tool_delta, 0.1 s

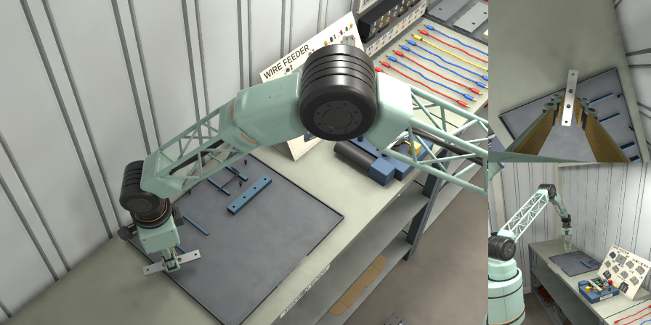R -219 1247 753, 4 99 9, -30 -8 95, 23. Base. Camera 2099, -2 76 65, 100 3 0

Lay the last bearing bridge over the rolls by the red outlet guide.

R444522498501500496477 B500500500
